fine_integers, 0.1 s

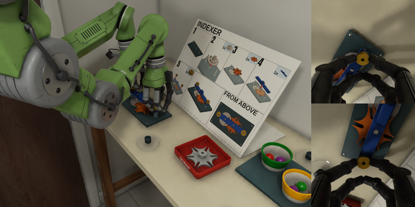R 487 18 57, 3 -7 -100, 93 38 0, 19, tips 18 -16 146, 18 19 146, -18 6 142, -18 -5 142. L 492 171 59, 7 -12 -99, 84 55 0, 19, tips 19 16 146, 18 -19 146, -18 -5 143, -18 5 143. Base. Camera 63 -575 569, 47 68 -56, 82 -58 -1
48741,1773,5701,17153,25514,-649,1894,1826,-1616,14603,1842,1878,14608,-1842,566,14190,-1842,-481,14190,49244,17124,5913,14371,26570,-1042,1894,1884,1606,14631,1842,-1888,14644,-1842,-478,14287,-1842,549,14301,0,0,0

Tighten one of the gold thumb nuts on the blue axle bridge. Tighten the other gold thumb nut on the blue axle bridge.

48670,1750,5746,17178,25501,-643,398,1835,437,13632,1642,-1218,13138,-1842,-1064,13230,-1842,1227,13270,48992,17029,5929,15642,25879,-1038,305,1790,-602,13630,1942,1154,13195,-1842,1457,13222,-1842,-1393,13246,2,5,1
